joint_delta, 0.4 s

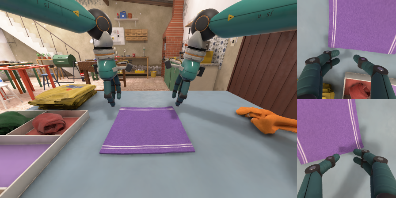R joints 83 44 -70 77 -95 74 -122, 576 -114 86, 15 17 -97, 98 -16 12, 33, tips 0 -26 146, 12 25 146, -12 25 147. L joints 93 42 -86 72 -86 72 -128, 575 132 85, 9 -3 -100, -99 -5 -9, 34, tips 0 26 146, 12 -25 146, -12 -25 147. Torso joints 482. Base. Head 0 24. Camera 200 0 251, 91 0 -41, 0 -100 0

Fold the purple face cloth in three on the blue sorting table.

R499516478597490535548501t500499500i500500500m500500500 L497536490630480497587501t500500500i500500500m500500500 B500500500
